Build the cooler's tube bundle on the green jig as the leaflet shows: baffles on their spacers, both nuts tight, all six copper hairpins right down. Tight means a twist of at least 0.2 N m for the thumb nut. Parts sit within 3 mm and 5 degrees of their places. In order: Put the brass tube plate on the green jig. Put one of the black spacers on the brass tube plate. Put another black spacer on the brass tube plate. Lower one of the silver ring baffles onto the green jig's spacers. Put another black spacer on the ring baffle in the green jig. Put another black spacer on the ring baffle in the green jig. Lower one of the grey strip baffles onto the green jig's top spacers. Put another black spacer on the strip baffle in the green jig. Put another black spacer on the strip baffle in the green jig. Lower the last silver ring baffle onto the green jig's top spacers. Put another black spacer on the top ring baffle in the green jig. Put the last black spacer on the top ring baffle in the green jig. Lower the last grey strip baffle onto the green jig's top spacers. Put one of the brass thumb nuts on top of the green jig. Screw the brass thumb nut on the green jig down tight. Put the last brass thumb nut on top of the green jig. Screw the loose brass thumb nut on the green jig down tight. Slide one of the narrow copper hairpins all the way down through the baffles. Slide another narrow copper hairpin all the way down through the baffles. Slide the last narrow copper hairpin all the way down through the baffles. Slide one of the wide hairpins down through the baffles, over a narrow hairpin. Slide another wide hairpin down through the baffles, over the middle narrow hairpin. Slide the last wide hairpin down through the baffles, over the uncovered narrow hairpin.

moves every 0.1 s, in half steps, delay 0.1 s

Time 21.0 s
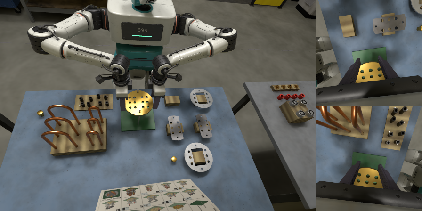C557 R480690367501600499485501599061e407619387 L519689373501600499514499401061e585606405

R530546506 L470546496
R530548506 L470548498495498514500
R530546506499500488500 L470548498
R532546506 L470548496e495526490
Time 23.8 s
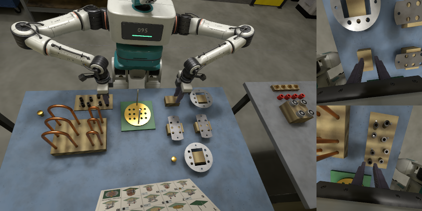C557 R455705383501600500486500599026e382626401 L561704397497600498515498401037e624616439

L604496564502500496500
L608498564
L604500562504500496500
L598500559504500496500
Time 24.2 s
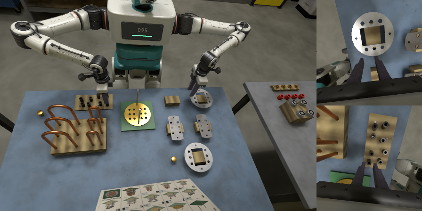C557 R455705383500600500486500599026e383626401 L583703411498600499514499401037e632631470

L581500548
L559502536502500496500
L533502520
L512500507
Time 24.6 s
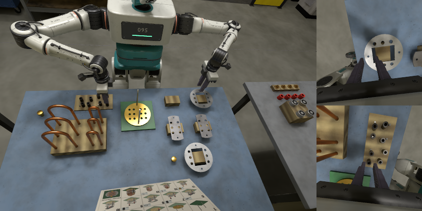C557 R455705383500600500486500599026e383626401 L596703419499600499514499401037e630640486

hold
hold
R500518500
R498536498
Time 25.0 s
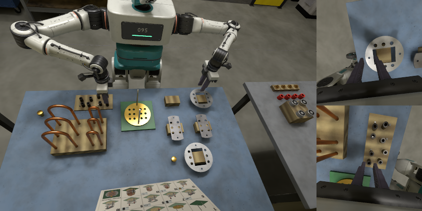C557 R455706383500600500486500599026e383626401 L597703419500600500514500401037e630640486

R498538500
R500530500
R500518500
hold
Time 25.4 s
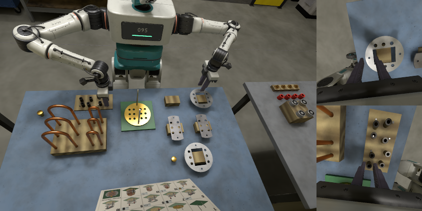C557 R455713383500600500486500599026e383629400 L597703419500600500514500401037e630640486

hold
R500500500500500500482
hold
hold
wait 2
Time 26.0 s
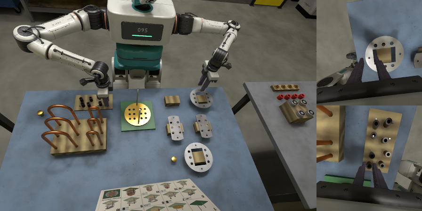C557 R455713383500600500486500599018e383629400 L597703419500600500514500401037e630640486

hold
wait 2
R502474498
R504444494
R519422483
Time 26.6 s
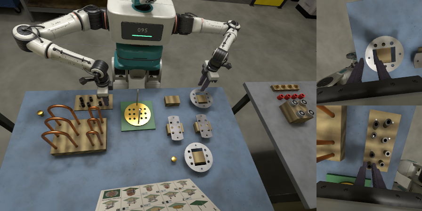C557 R455707382500600500486500599018e383627400 L596703419500600500514500401037e630640486

R536412469
R553410456e552452468
R564416449e567454463
R570422445e575458463
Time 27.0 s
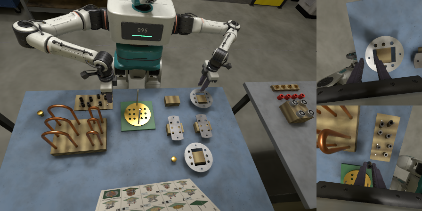C557 R466688373500600501486499599018e394618394 L597703419500600500514500401037e630640486

R576428445
R580434446
R586440446
R592452451
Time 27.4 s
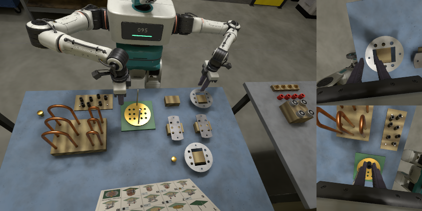C557 R483673361500600501486499599018e413611387 L596703419500600500514500401037e630640486

R593466459
R580486474e583488492
R559502488
R530506496 L500500500
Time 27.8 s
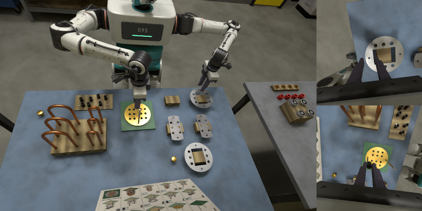C557 R500669355500600501486499599018e432609384 L597703419500600500514500401037e630640486

R508504499
hold
hold
R500512500
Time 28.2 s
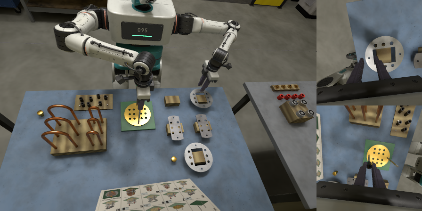C557 R501670355500600500486500599018e432609384 L597703419500600500514500401037e630640486

R498524500
R498536498
R500544498
R500566500
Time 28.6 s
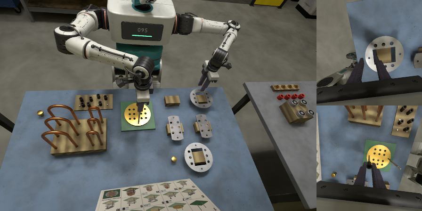C557 R501677355500600500486500599018e432613383 L597703419500600500514500401037e630640486

R500584500e497536492
R500596500e499540492
R500596500e501544492
R500586500e500542494
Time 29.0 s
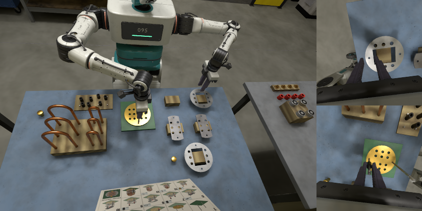C557 R501697355500600500486500599018e431622381 L597703419500600500514500401037e630640486

R500572500e500538496
R500552500e500526498
R500534500498500500510
R500516500500500500509
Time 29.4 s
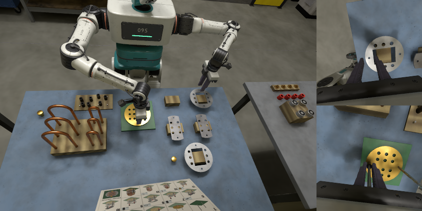C557 R501709355500600500486500599018e432628380 L597703419500600500514500401037e630640486

R500504500500500500500
hold
hold
hold
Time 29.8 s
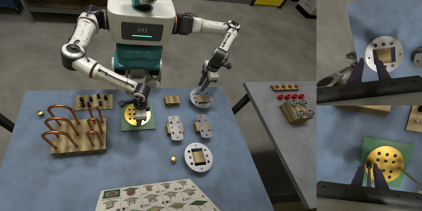C557 R501710355500600500486500599027e432628380 L597703419500600500514500401037e630640486

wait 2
R482492501
R462484505
R434484523
R411486544
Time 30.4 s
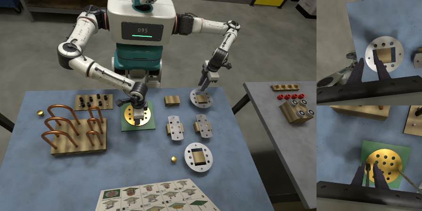C557 R496708356500600500486500599027e423627381 L597703419500600500514500401037e630640486

R399490561e392480528
R400492573e395480536
R404494581
R406496583
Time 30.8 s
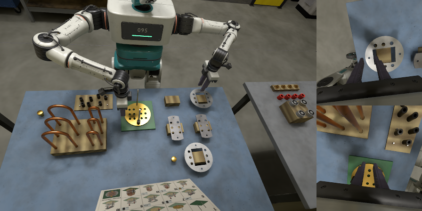C557 R474706370501600499486501599027e399623389 L597703419500600500514500401037e630640486

R409498588
R416498584
R433498571
R452500553e455498543
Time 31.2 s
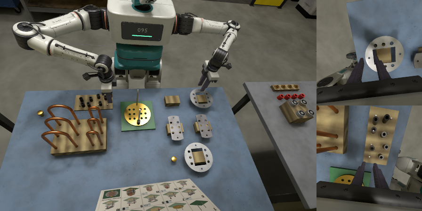C557 R456705388501600499486501599027e381624403 L597703419500600500514500401037e630640486

R474500528
hold
hold
R500502500
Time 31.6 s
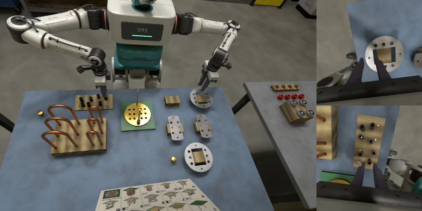C557 R451705393500600500486501599027e378624406 L597703419500600500514500401037e630640486

R500504502
R500518500
R500534500
R498538500
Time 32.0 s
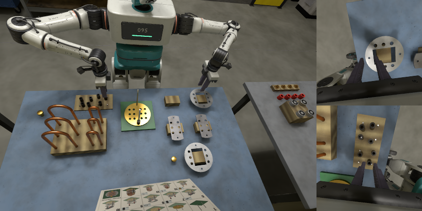C557 R451708393500600500486500599027e378626405 L597703419500600500514500401037e630640486

R498532500
R500520500
hold
hold
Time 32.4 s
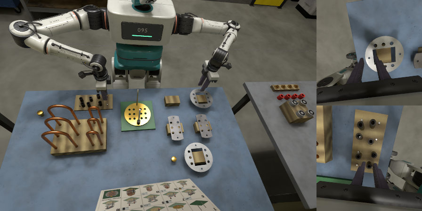C557 R451713393500600500486500599027e379628404 L597703419500600500514500401037e630640486

R500498498500502500482
hold
R500500500
hold
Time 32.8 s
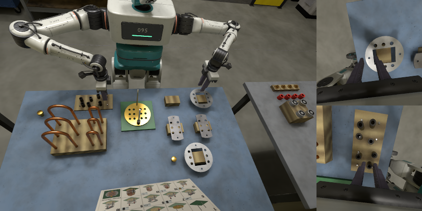C557 R451713393500600500487500599021e379628404 L597703419500600500514500401037e630640486

hold
hold
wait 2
R502470500
R506436496
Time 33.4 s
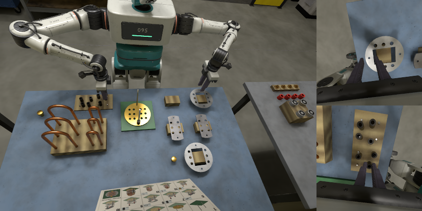C557 R451713393500600500487500599017e378627405 L597703419500600500514500401037e630640486

R527410492
R551398486e546442469
R570398481e565436459
R582404480e575440457
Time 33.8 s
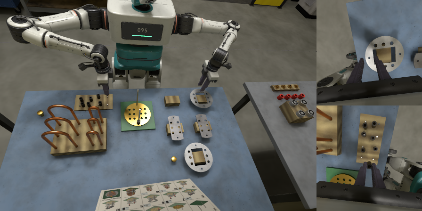C557 R458692391500600500487500599017e387616400 L597703419500600500514500401037e630640486

R590412479e585444460
R598420479
R608434482
R609452486
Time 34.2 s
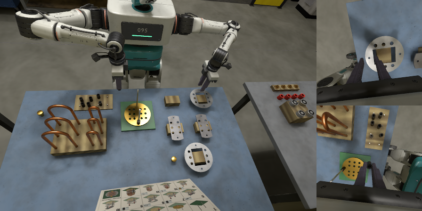C557 R479674386499600500487500599017e407605391 L597703419500600500514500401037e630640486

R593476493
R568498499e565490489
R536506501
hold
